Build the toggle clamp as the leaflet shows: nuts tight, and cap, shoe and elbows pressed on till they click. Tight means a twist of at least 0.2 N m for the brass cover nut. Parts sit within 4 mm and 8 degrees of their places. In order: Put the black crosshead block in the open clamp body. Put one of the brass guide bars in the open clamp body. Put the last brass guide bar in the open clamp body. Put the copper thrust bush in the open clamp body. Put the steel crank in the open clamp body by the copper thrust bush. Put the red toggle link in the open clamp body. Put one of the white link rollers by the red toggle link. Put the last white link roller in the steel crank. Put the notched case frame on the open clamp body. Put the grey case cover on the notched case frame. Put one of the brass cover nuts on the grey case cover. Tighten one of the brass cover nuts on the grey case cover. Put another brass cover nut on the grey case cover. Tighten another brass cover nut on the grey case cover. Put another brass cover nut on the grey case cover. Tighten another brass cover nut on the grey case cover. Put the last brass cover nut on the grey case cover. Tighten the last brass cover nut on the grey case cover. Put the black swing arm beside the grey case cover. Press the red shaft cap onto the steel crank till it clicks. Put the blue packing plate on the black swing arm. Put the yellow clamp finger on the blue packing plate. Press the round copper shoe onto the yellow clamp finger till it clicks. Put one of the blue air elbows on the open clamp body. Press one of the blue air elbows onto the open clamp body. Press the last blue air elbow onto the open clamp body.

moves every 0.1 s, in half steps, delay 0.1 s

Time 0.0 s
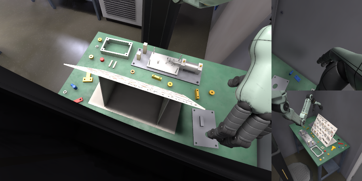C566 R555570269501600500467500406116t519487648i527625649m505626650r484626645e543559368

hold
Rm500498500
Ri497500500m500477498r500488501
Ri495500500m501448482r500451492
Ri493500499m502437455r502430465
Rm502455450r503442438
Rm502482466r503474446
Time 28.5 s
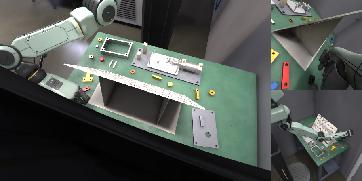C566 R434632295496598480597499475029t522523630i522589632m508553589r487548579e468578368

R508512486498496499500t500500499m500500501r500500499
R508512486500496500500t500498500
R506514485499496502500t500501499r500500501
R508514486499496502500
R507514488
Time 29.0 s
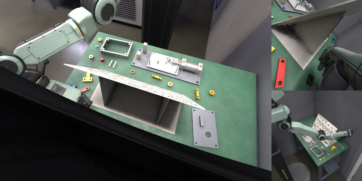C566 R436636290496598479598499480027t522524629i522587630m507553590r487548579e467574365

R504514491500498500500
R502516494
R502518497
R501518498
R500516500
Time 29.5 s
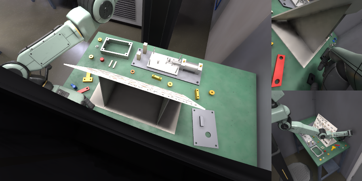C566 R437640288496598479598499481025t522526628i522587630m507553590r487548580e467571363

R500512500e500506500
R500508500e500508500
Re500502500
hold
hold
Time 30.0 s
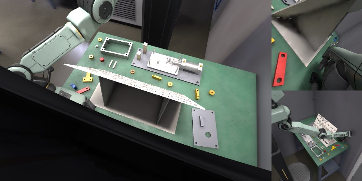C566 R437643288496598479598500481025t522526628i522587630m507553590r487548580e467571362

hold
R500502500
R500504500498498499500
R500506500
R500508500499500502500
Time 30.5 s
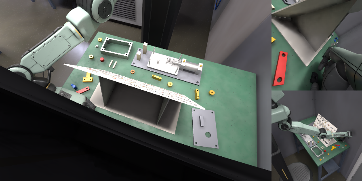C566 R437644288497598478598499482025t522526628i522587630m507553590r487548580e466570362

R500508500
R500510500
R498508499
R500504500
hold
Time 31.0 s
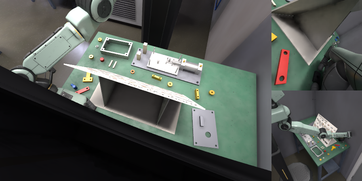C566 R437646288496597478598500482025t522526628i522587630m507553590r487548580e466569362

hold
R501502498
Rt500501500i500498500
R500502500t500505500i500495500
hold
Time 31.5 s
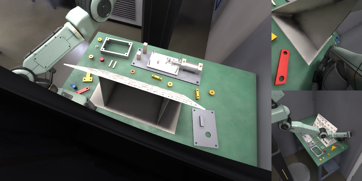C566 R437646288496597478598500482024t522526628i522586630m507553590r487548580e466569362

Ri500495500
Rt500502500i500496500
Ri500496500
Rt500502500i500496500
Rt500503500i500496501
Rt500499500i500500501
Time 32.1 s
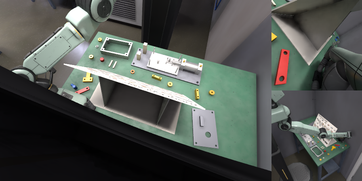C566 R437646288496597478598500482015t522532629i523579630m507553590r487548580e466569362

Rt500501499i500498499m500500498r500500498
Rt501504498i501496498m501499496r500500496
hold
Rt501505499i501495499m500500496r500500496
Rt500504499m500500496r500500497
Rm500500496r500500497
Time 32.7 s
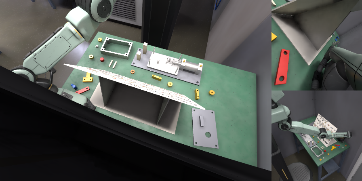C566 R437646288496597478598500482013t523533628i524578630m508552585r487548575e466569362

Rm500500496r500501497
R500498500
R500492500m500500496r500501497
R500486500r500501497
R500484500500498500500t499501500i500497499m500501498
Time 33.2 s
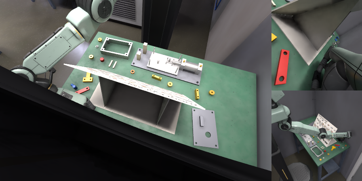C566 R437646288496597478598500482013t523534628i524578631m508552580r487549571e466570362

R502490501m500501501r500501500
Rm500501502r500500502
Rt500501499m500500503r500500503
hold
R500498500
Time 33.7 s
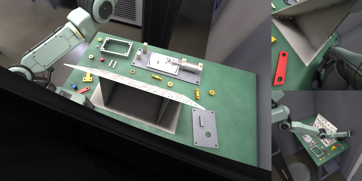C566 R437644288496597478598500483014t522533629i523578631m508553580r487550571e467571362

R500496500
R500492500
R499486502
R496482505
R493480510500502500500
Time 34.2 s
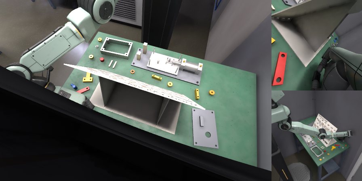C566 R437642288496597478598500483014t522533629i523578631m508553581r487550572e467571363

R488480513500506500500
R480484523500510500500
R472488531500514500500
R467490535501516498500
R464490535500516500500
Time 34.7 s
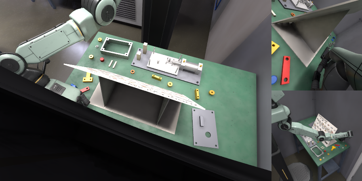C566 R433637293494597478597500475014t522533629i523578631m508553581r487550572e467578368

R465490537500516500500
R469492539500516500500
R476492542500518500500t499501499m500500501r500499501
R485494546500518500500
R497496555500518500500
